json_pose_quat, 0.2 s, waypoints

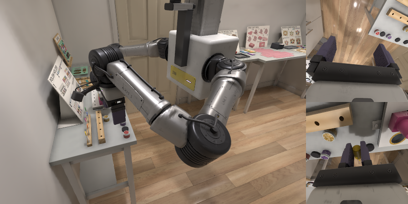R 450 -240 74, -9 1 -100, -13 -99 0, 19. L 495 165 286, 0 0 -100, 0 -100 0, 94. Base. Camera 590 616 601, -40 -74 -53, -88 47 0
{"right": {"position": [0.450, -0.240, 0.074], "rotation": [0.002, -0.997, 0.063, 0.046], "gripper": 0.019}, "left": {"position": [0.495, 0.165, 0.286], "rotation": [0.000, 1.000, 0.000, 0.000], "gripper": 0.094}, "base": [0.000, 0.000, 0.000]}

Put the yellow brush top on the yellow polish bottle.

{"right": {"position": [0.450, -0.265, 0.112], "rotation": [-0.005, -0.996, 0.067, -0.051], "gripper": 0.011}, "left": {"position": [0.494, 0.165, 0.285]}}
